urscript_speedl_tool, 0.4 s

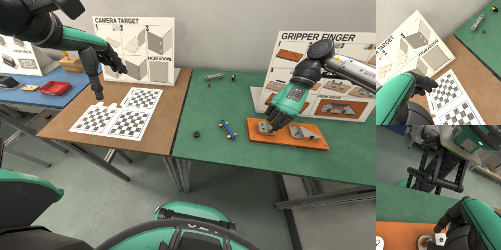R 301 356 264, -1 100 -2, -64 -2 -77, 7, tips 16 31 125, 15 63 125, 6 43 74, -10 41 66, -21 39 59. L -208 192 296, 0 100 0, -17 0 -99, 96, tips 15 12 123, 21 -106 124, 4 -106 125, -13 -107 122, -28 -104 102. Base. Camera 423, -2 80 60, 100 2 0

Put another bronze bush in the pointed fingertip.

speedl(in_tool([-0.086, 0.001, -0.108, 0.01, -0.02, 0.50]), a=5) # right
rq_move(236) # right
set_thumb([0.000, 0.000, 0.000]) # right
set_index([0.000, 0.000, 0.000]) # right
set_middle([0.000, 0.000, 0.000]) # right
set_ring([0.000, 0.000, 0.000]) # right
set_little([0.000, 0.000, 0.000]) # right
speedl(in_tool([0.000, 0.000, 0.000, 0.00, 0.00, 0.00]), a=5) # left
rq_move(0) # left
set_thumb([0.000, 0.000, 0.000]) # left
set_index([0.000, 0.000, 0.000]) # left
set_middle([0.000, 0.000, 0.000]) # left
set_ring([0.000, 0.000, 0.000]) # left
set_little([0.000, 0.000, 0.000]) # left
set_base([0.000, 0.000, 0.000])
